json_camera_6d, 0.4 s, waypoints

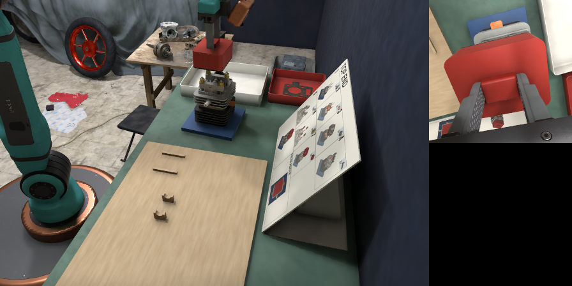R -4 -289 954, 0 78 63, 32 -59 74, 40. Camera 1442, 0 -77 -63
{"arm": {"position": [-0.004, -0.289, 0.954], "rotation": [-0.946, -0.202, 0.254, 0.324, -0.594, 0.737], "gripper": 0.040}}

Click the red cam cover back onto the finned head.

{"arm": {"position": [0.002, -0.256, 1.000], "rotation": [-0.946, -0.203, 0.253, 0.325, -0.599, 0.732], "gripper": 0.000}}
